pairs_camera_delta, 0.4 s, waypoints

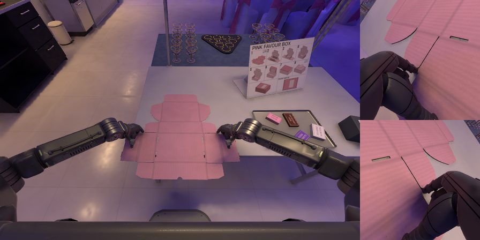R 215 95 707, 4 67 74, -37 -68 64, 60, tips 13 -11 103, 12 88 104, 5 36 63, -9 34 55, -18 33 51. L -212 92 709, -4 67 74, -37 68 -63, 60, tips 13 11 103, 13 -88 104, 5 -36 63, -8 -34 55, -18 -32 50. Base. Head 0 53. Camera 1414, 0 -60 -80

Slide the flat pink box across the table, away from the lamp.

R: position x=+4 y=-17 z=-8 rotation rx=+0.4 ry=-0.6 rz=-0.5 grip=+3 thumb thumb_x=+0 thumb_y=+0 thumb_z=+0 index index_x=+2 index_y=+7 index_z=-2 middle middle_x=+0 middle_y=+0 middle_z=+0 ring ring_x=+0 ring_y=+0 ring_z=+0 little little_x=+0 little_y=+0 little_z=+0 | L: position x=+17 y=-13 z=-21 rotation rx=+2.2 ry=+0.4 rz=-0.7 grip=+2 thumb thumb_x=+0 thumb_y=+0 thumb_z=+0 index index_x=+1 index_y=-5 index_z=-2 middle middle_x=+0 middle_y=+0 middle_z=+0 ring ring_x=+0 ring_y=+0 ring_z=+0 little little_x=+0 little_y=+0 little_z=+0 | base forward=+0 left=+0 turn_left=+0.0
